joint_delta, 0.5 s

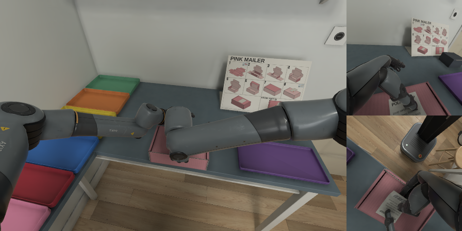R joints 92 34 -98 109 75 -67 -81, 535 27 883, 77 -3 -64, -64 1 -77, 14, tips 14 21 123, 24 52 124, 6 51 125, -13 47 121. L joints 71 52 -99 83 -5 -1 154, 664 21 879, -2 -71 -71, -100 3 0, 96, tips 16 11 123, 29 -105 124, 6 -105 125, -18 -105 121. Torso joints 633. Base. Head 9 41. Camera 133 13 1395, 74 11 -66, 15 -99 0

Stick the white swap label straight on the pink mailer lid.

R500500500500500500500501t500500500i500500500m500500500r500500500 L496450501446514503491500t500500500i500500500m500500500r500500500 B500500500
